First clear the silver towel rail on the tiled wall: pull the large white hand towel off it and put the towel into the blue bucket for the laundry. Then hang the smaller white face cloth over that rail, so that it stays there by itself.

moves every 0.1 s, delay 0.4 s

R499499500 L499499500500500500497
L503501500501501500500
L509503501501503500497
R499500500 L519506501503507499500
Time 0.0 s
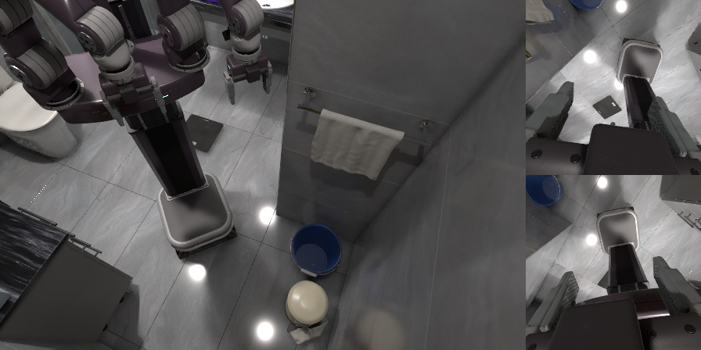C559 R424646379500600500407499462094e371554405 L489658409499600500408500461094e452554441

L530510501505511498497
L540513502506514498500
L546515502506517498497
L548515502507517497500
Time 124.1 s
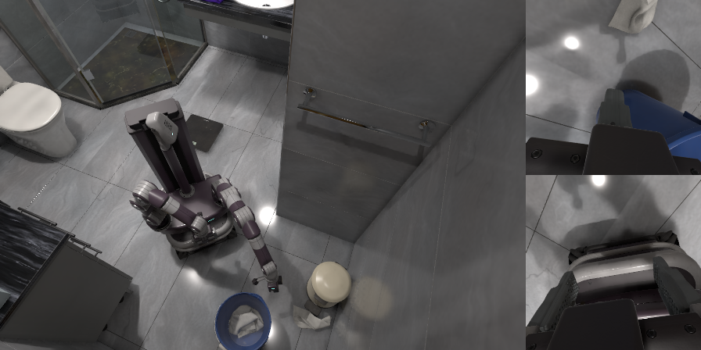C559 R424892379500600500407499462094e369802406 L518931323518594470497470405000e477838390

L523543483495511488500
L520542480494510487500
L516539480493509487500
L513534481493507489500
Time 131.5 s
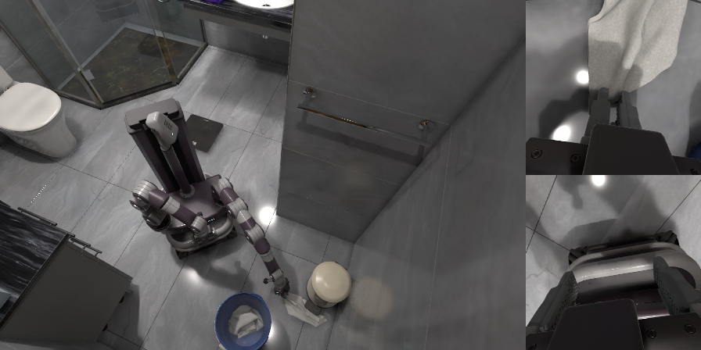C559 R424892379499600500407499462094e369802406 L532982324526590465453480414024e488882385

L505497497504512492500
L505497498504511493500
L504498498503508495500
L502498499502505497503
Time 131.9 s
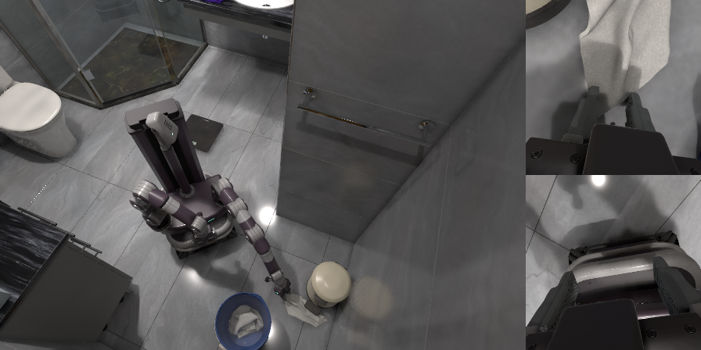C559 R424892379499600500407499462094e369802406 L533980323529590466439490421035e488881384

hold
hold
L500499500
hold
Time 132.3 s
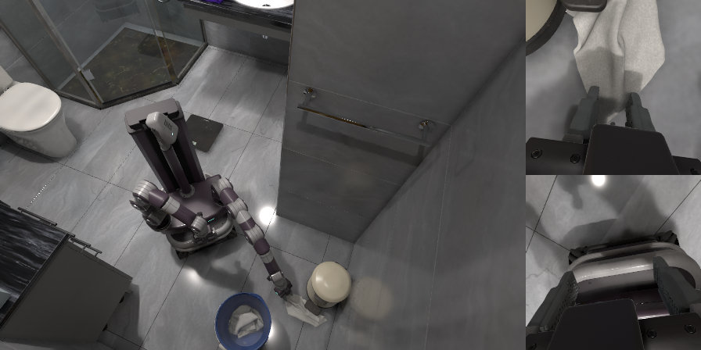C559 R424892379499600500407499462094e369802406 L535979322531589467428500431035e488882384

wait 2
L501500500
L501502500
L501504500
L502504500
L502504501
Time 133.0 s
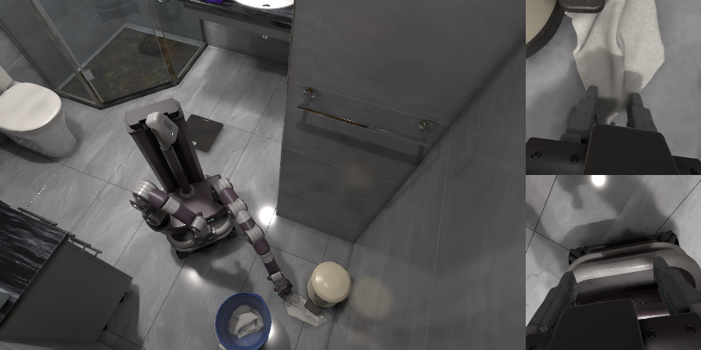C559 R424892379499600500407499462094e369802406 L535979322532589467427501432038e488882384

L501503500
L500504500
L500505500
L500504500500500500497
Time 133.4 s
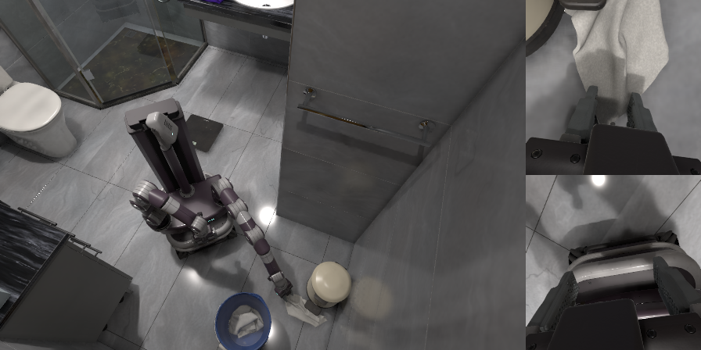C559 R424892379499600500407499462094e369802406 L536981322532589467427501432038e488885384

L500504500
L500499500
hold
hold
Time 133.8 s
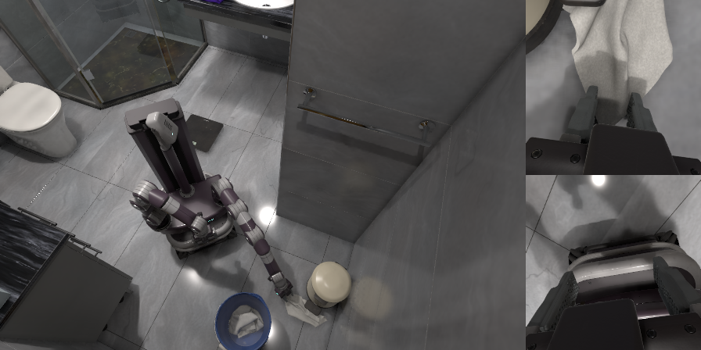C559 R424892379499600500407499462094e369802406 L536984322532589467427501432038e488888384

hold
hold
L500499501500500500503
hold
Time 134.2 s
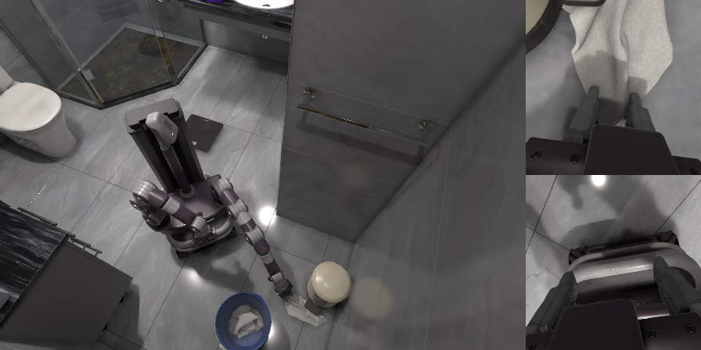C559 R424892379499600500407499462094e369802406 L536984322531589467427500432036e488888384

L499500500500500499497
L499501500500500499490
hold
L500501501500500500490
L500502501500500500490
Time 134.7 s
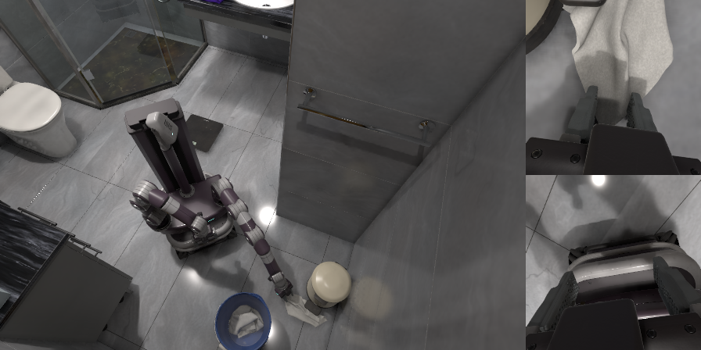C559 R424892379499600500407499462094e369802406 L536984322531589467427500432039e488888384

L500502501500500500493
hold
L500501501500500500491
hold
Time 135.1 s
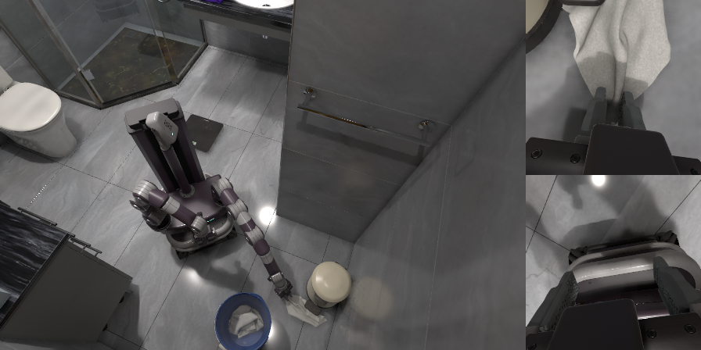C559 R424892379499600500407499462094e369802406 L536984322532589467427501432019e488888384

L500502501500500500495
L500502501500500500495
hold
hold
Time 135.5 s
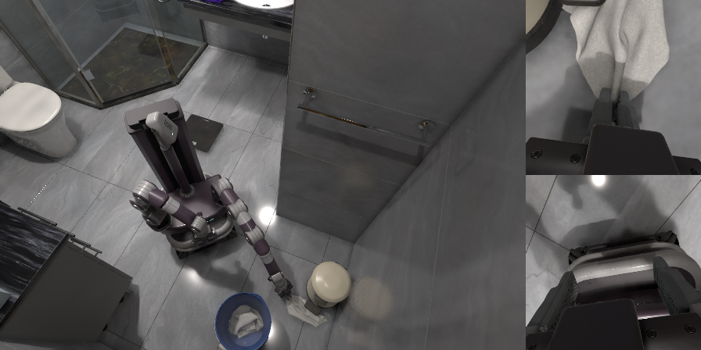C559 R424892379499600500407499462094e370802406 L536984322532589466427501432009e488888384

L499501500501501500500
hold
L500502501
hold
hold
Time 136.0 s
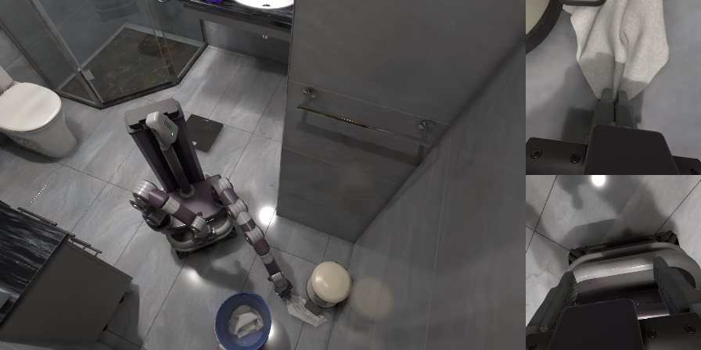C559 R424892379499600500407499462094e370802406 L536984322532588466427501432006e488888384

L499495502
L497490503
L496479505
L495469507
L494461508
L493458510
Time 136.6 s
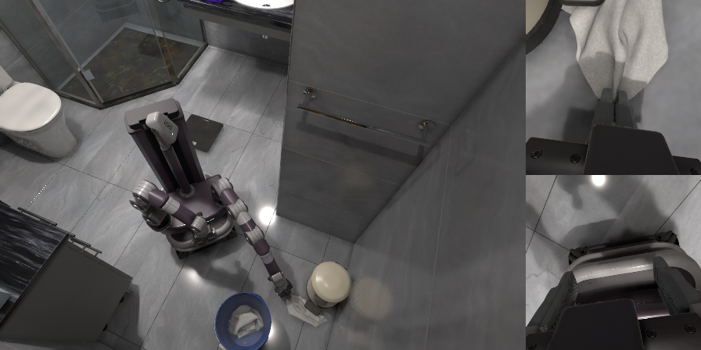C559 R424892379499600500407499462094e370802406 L536983322532589467426501432006e488887384

L493456512
L495455514501499501500
L498454516501498501500
L500452518501498501500
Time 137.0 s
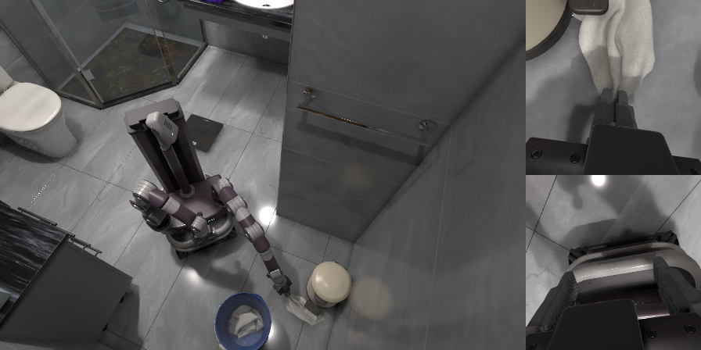C559 R424892379499600500407499462094e369802406 L534972325532589466426501432006e487872385

L502451520501498502500
L504450521502497502500
L505450521502497502500
L505450522502497502500
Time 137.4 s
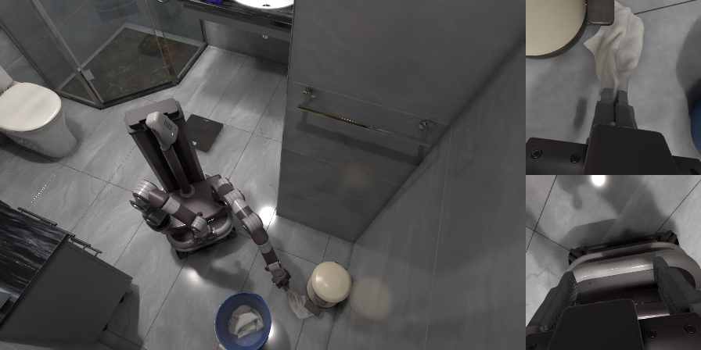C559 R424892379499600500407499462094e370802406 L532953331532589467427501431006e485852389

L506450523501496502500
L507451523501496501500
L511453524501495499500
L516455526501494498500
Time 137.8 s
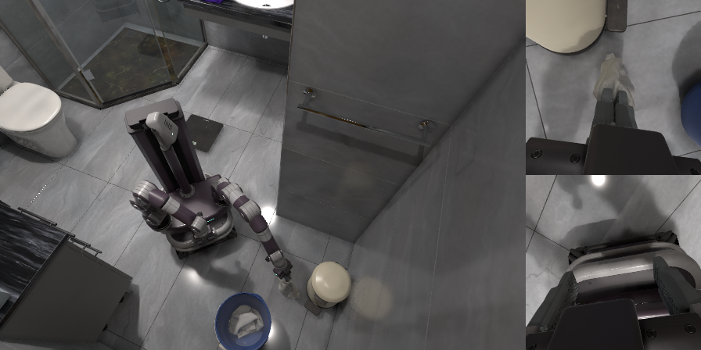C559 R424892379499600500407499462094e370802406 L533932340531590470430500429006e483834398

L520456528501493497500
L522457529501493496500
L523458530501493495500
L523458531500492495500
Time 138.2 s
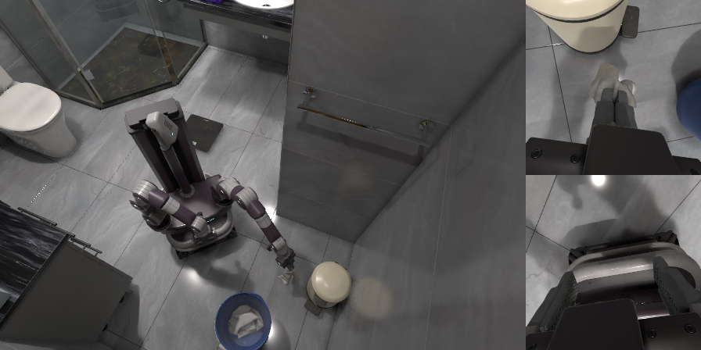C559 R424892379499600500407499462094e370802406 L536912351532590472434500425006e480821408

L523457531500492495500
L523457530500492495500
L523457530500492495500
L523458530501492495500
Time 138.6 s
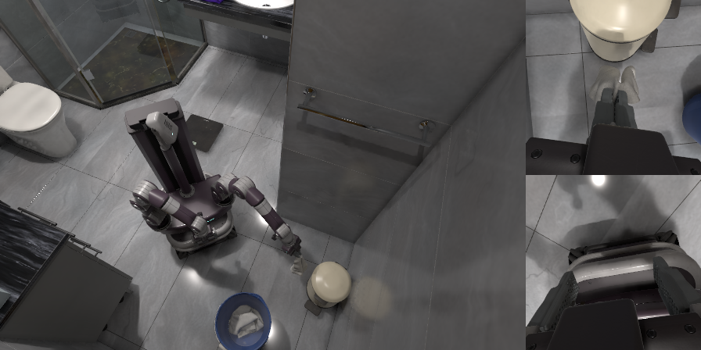C559 R424892379499600500407499462094e370802406 L545895363539589476442504419005e477813418

L521461528501493495500
L519465525500494496500
L514473519500495497500
L508483512500496498500
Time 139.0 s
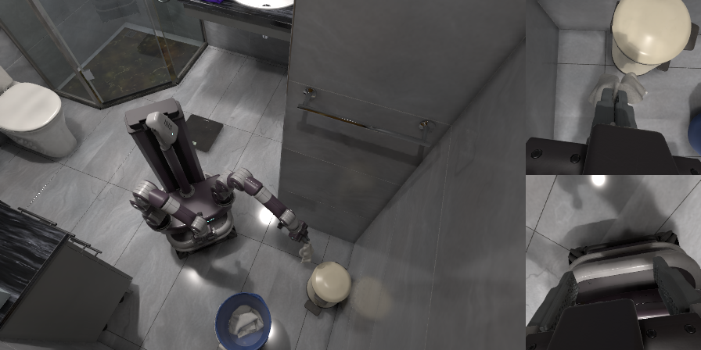C559 R424892379499600500407499462094e370802406 L555877376547586480452507413005e474808426

L504491505500498498500
hold
L500498500
hold
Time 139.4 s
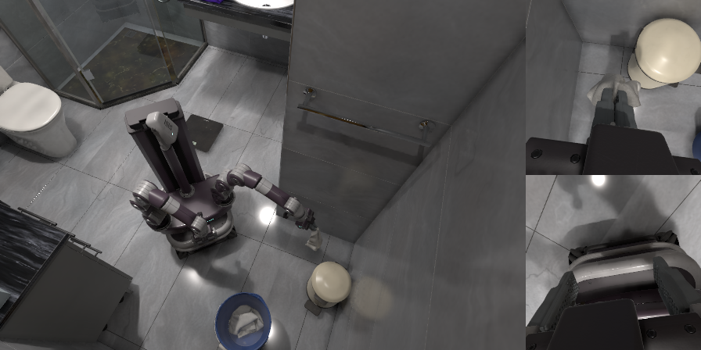C559 R424892379499600500407499462094e370802406 L563863386553583485459510409005e474806430

hold
hold
hold
hold
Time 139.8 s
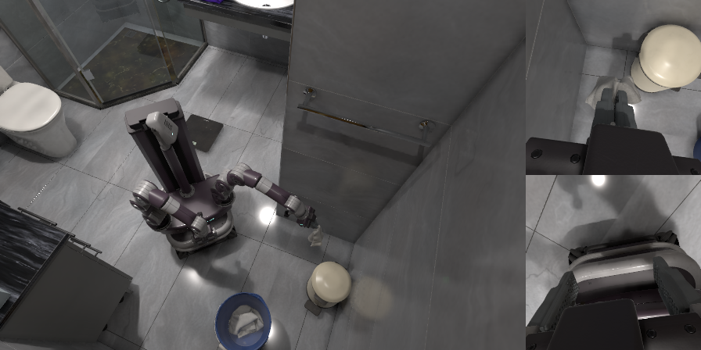C559 R424892379499600500407499462094e370802406 L564862388555583486461510408005e474806430

R499496500 L499496500
R499492500e500492500 L499492500e500492500
R500489500e501487499 L499487500e500487500
R500486500e502484499 L499484501e500484500
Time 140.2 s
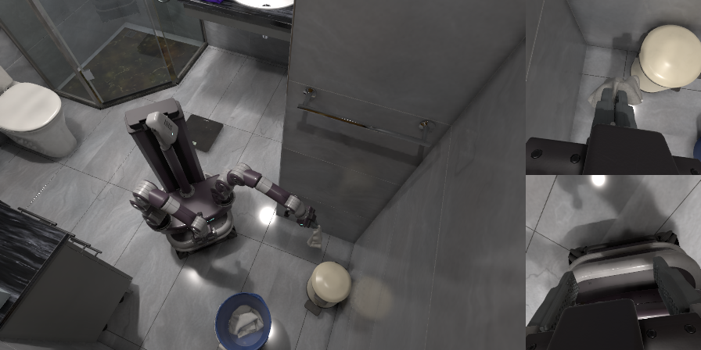C559 R424892379499600500407499462094e370802406 L564861388555583486461510408005e474806430

R499482500e500482500 L499482501e500482500
R499477500e499479500 L500477500e500479500
R500474500e499478501 L500474500e500478499
R500472501e499476501 L499471500e500478500
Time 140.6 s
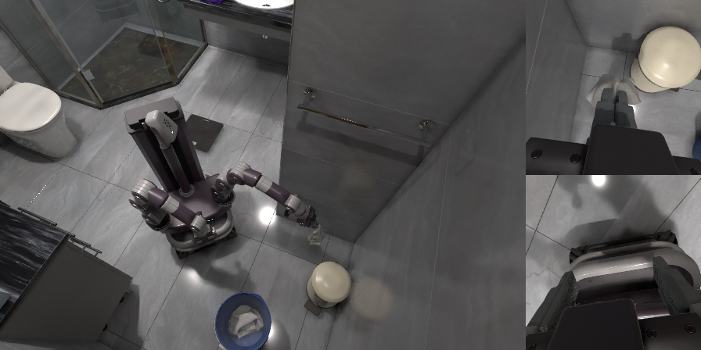C559 R424889379499600500407499462094e370799406 L564858387555582486461510408005e474803430

R499474501e499476500 L499472500e500478500
R499478500e500479500 L499476500e500478500
R500478500e500478500 L499477500e500478500
R500477500e500478500 L499477501e500478500
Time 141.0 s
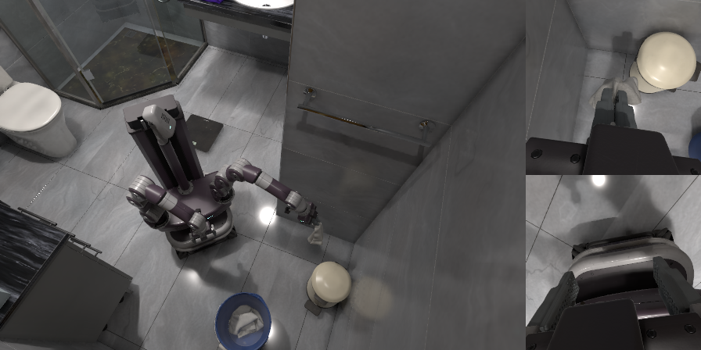C559 R424880379500600500407499462094e369790406 L564849387555583486461510408005e474795430

R499478500e500478500 L499477501e500478500
R499478500e500478500 L499477500e500478500
R499478500e500479500 L499477500e501478499
R500478500e500479500 L500477500e501478500
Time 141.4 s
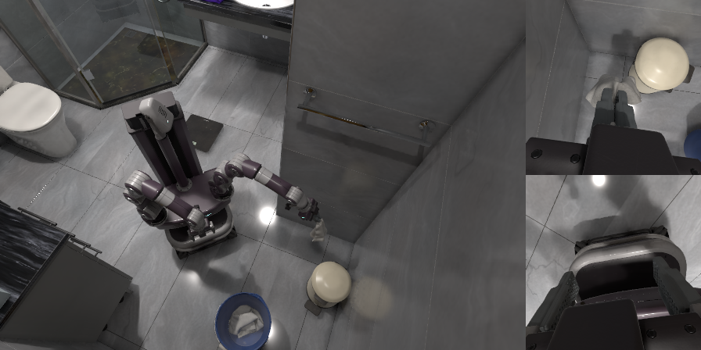C559 R424869379499600500407499462094e369780406 L564839387555583486461510408005e474785430

R500477500e500478500 L500477500e501478500
R499477500e500477500 L499476501e500478500
R499478500e500479500 L499477501e500478500
R499478501e500479500 L499477500e500478500
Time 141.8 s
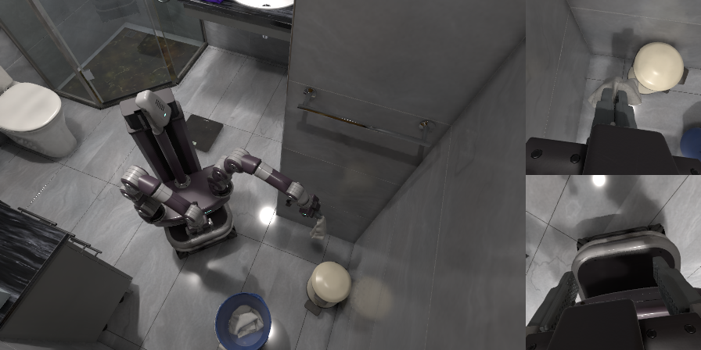C559 R424860379499600500407499462094e369771406 L564829387555583486461510408005e474775430

R499477501e500478500 L499476500e500478500
R499477500e500477500 L499476500e500478500
R499477500e501478500 L499476500e500478500
R500477500e500478500 L499476500e500478500
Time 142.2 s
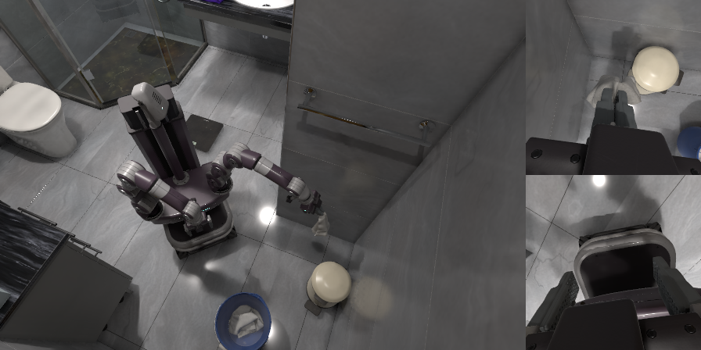C559 R424850379499600500407499462094e369761406 L564820388555583486461510408005e474766430

R500478500e500479500 L499477501e500478500
R499479500e500479500 L499478501e500478500
R499478500e500478500 L499477500e500478500
R499477500e500478500 L499476500e500478499
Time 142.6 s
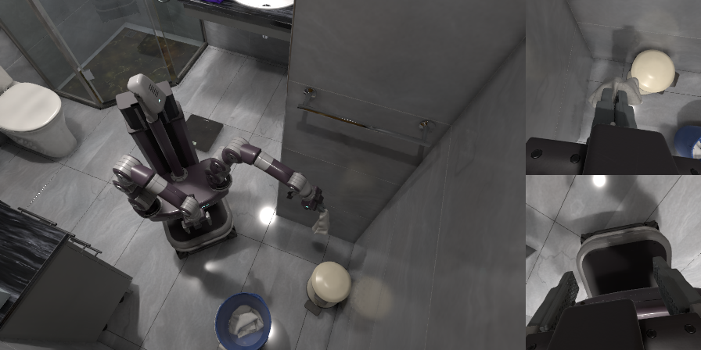C559 R424840379499600500407499462094e369751406 L564810387555583486461510408005e474756430

R499477501e500478500 L499477500e500478500
R499478501e500478500 L499477501e500478500
R499478500e500478500 L499477501e500478500
R499477500e500478500 L499476500e500478500
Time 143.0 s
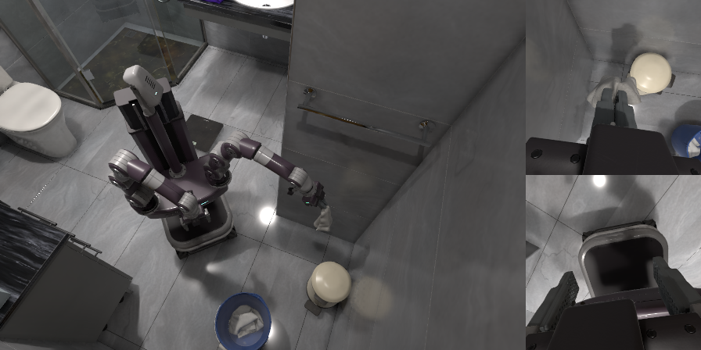C559 R424831379499600500407499462094e369742406 L564800388555583486461510408005e474747430

R499478500e500479500 L499478500e500478499
R499482500e501480499 L499481500e500478499
R499486500e502482499 L499485500e501481500
R499490501e501488499 L499489501e500488500
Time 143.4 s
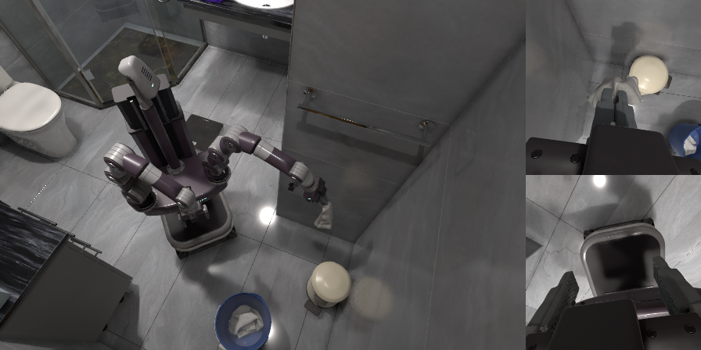C559 R424821379499600500407499462094e369732406 L564791388555583486461510408005e474737430

R499494501e500494500 L499493501e500494500
hold
hold
hold
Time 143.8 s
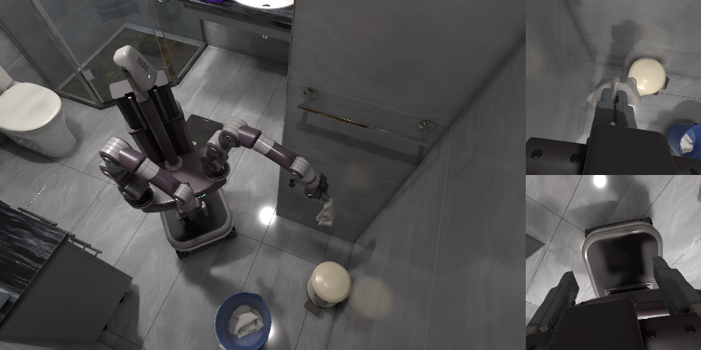C559 R424814379499600500407499462094e370724406 L564783387555583486461510408005e474728430

hold
hold
R499498500 L498497500
R499495500e500496500 L498494500e500496500
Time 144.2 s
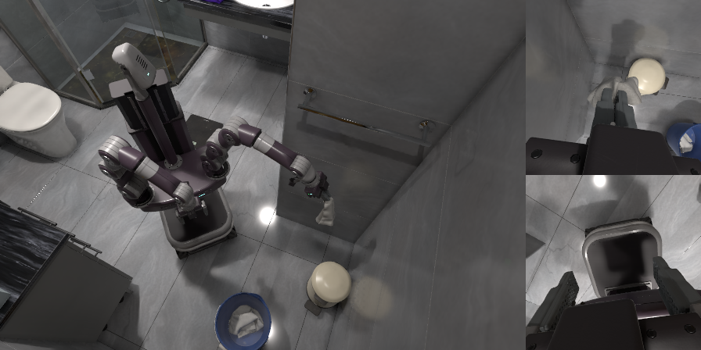C559 R424812379499600500407499462094e370722406 L564782388555583486461510408005e474726430

R499491500e500491500 L499490500e500492500
R499487500e500487500 L499487501e501488500
R499484500e500484500 L499484501e500484500
R499480500e500481500 L499479500e500480500
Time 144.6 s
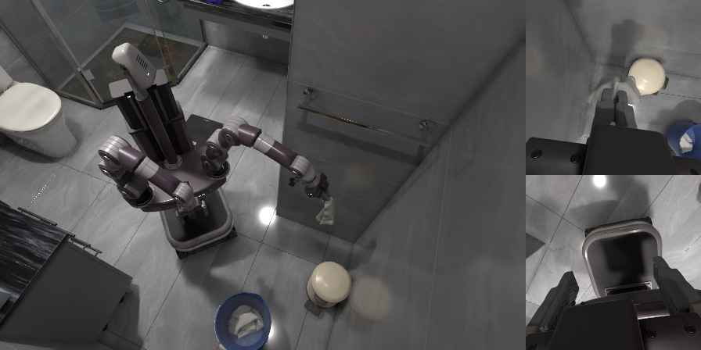C559 R424812379499600500407499462094e370722406 L564782388555583486461510408005e474726430

R499477501e500478500 L499475500e500478499
R499474501e499477501 L499473500e500478500
R499472500e498477501 L499472501e500478500
R499474500e499477500 L498474501e500478500
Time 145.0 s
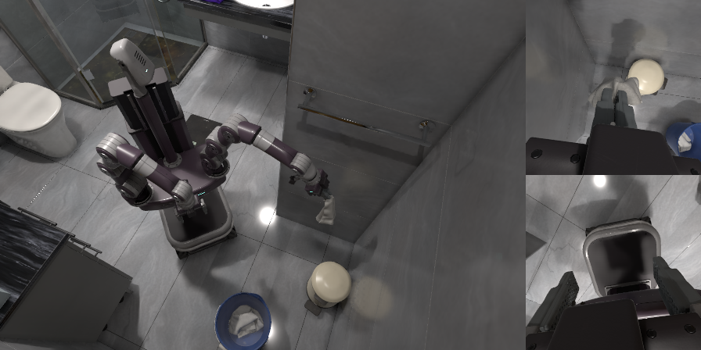C559 R424807379499600500407499462094e370717406 L564777388555583486461510408005e474721430

R499478500e500479500 L498476500e500478500
R499478500e500478500 L499476500e500478500
R499477500e500477500 L499476500e500478500
R499477501e500477500 L499476501e500478500
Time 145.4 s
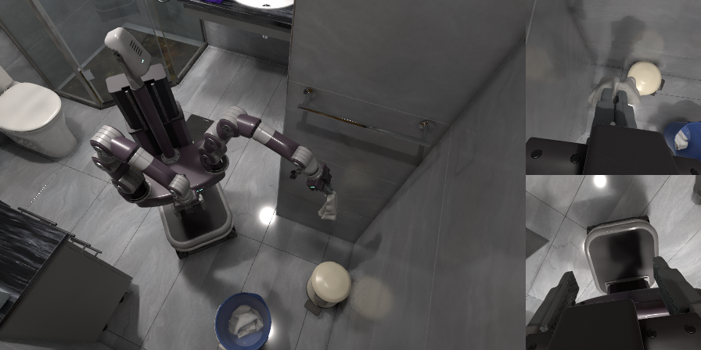C559 R424796379500600500407499462094e369707406 L564766388555583486461510408005e474712430

R499477501e500478500 L499476501e500478500
R499477500e500478500 L499476500e500478500
R499478500e500479500 L499478500e500478499
R499478500e500478500 L498477500e500478500
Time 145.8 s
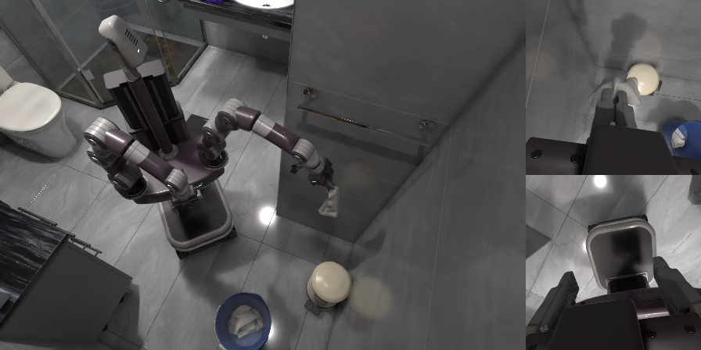C559 R424786379499600500407499462094e369697406 L564756387555583486461510408005e474702430

R499477500e500477500 L498476501e500478500
R498478501e500479500 L499477501e500478500
R499478501e500479500 L499477501e501478500
R499477500e500478500 L499476500e500478500
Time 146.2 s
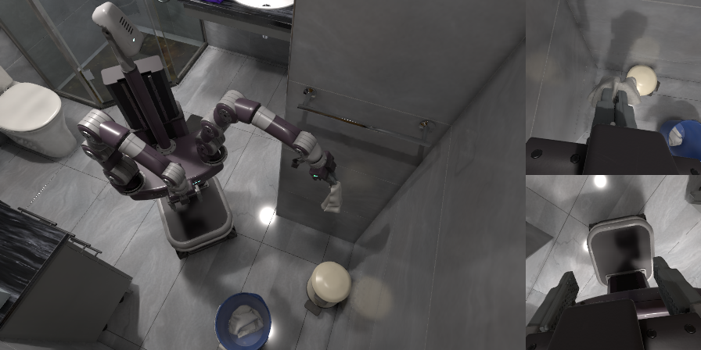C559 R424777379499600500407499462094e369688406 L564746387555583486461510408005e474692430

R499476500e500477500 L498476500e500478500
R498477500e500477500 L498476500e500478500
R499478500e500478500 L499476500e500478500
R499478501e500479500 L499477501e501478500
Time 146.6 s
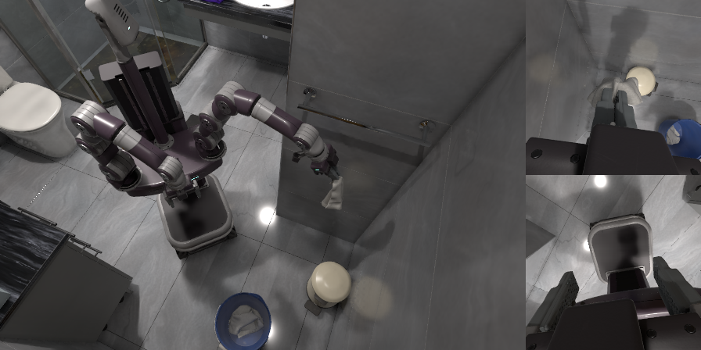C559 R424767379499600500407499462094e369678406 L564737388555583486461510408005e474683430

R499478501e500479500 L499478501e500478500
R498478500e500479500 L498477501e500478500
R498478500e500478500 L498477500e500478500
R499477500e500478500 L498476500e500478499
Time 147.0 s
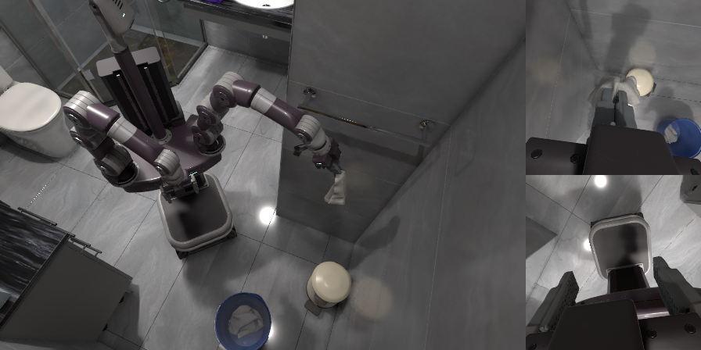C559 R424757379499600500407499462094e369668406 L564727387555583486461510408005e474673430

R499477501e500478500 L499476500e500478500
R499477501e500478500 L499477501e500478500
R499478500e500478500 L498477501e500478500
R498480500e501479500 L498479501e500478500
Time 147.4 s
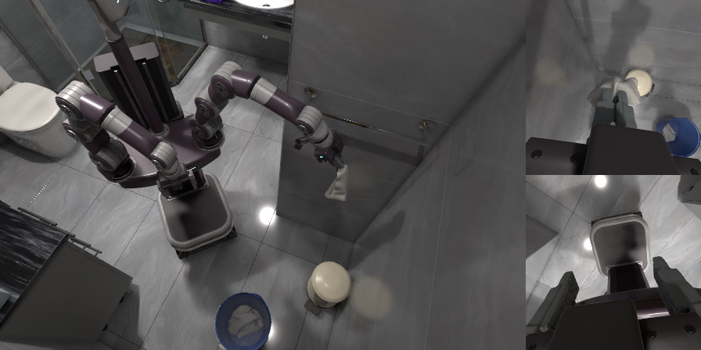C559 R424748379499600500407499462094e369659406 L564717388555583486461510408005e474663430

R498483500e502480499 L498482500e501479499
R499487500e502484499 L499487500e501484499
R499491501e501490500 L499491500e501490499
R499495501 L499494501
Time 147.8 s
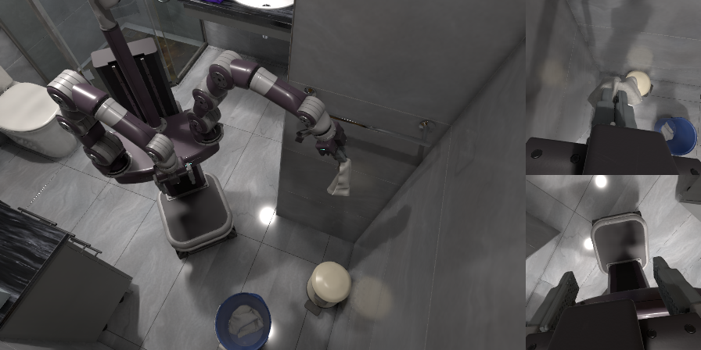C559 R424738379499600500407499462094e369649406 L564708388555583486461510408005e474654430

L498496501
R498498500
hold
hold
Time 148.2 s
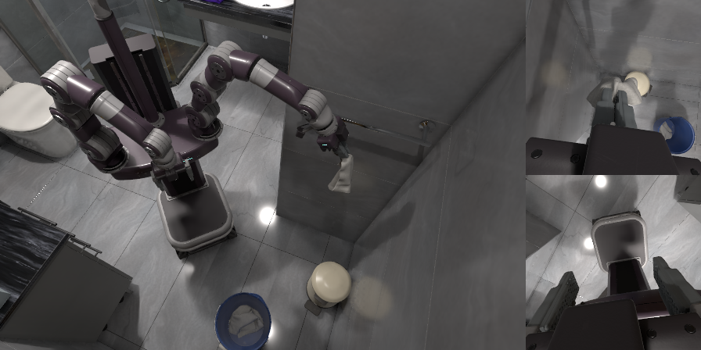C559 R424733379499600500407499462094e370642406 L564702387555583486461510408005e474647430

hold
hold
R499497501 L499496500
R499494501e500495500 L499493500e500495500
